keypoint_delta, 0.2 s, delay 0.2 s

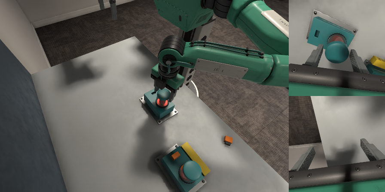R -170 361 747, 0 100 0, 60 0 -80, 110. L 82 496 362, 0 100 0, 73 0 -68, 64. Camera 621, 1 82 58, 100 -1 0

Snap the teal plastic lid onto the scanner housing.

R500500500500500500500500500 L500485500497500504503500498
